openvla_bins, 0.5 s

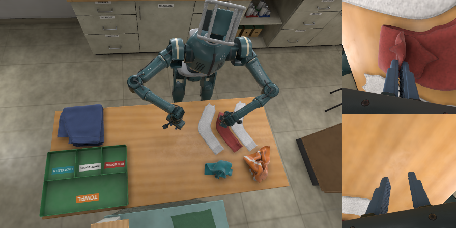R 20 78 1232, -8 39 92, -79 -59 18, 30. L 389 36 1406, 9 -3 100, -38 92 6, 4. Base. Camera 1323, 8 -38 -92

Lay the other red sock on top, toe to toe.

128 128 128 128 128 128 70 126 134 132 135 130 127 12 128 128 128
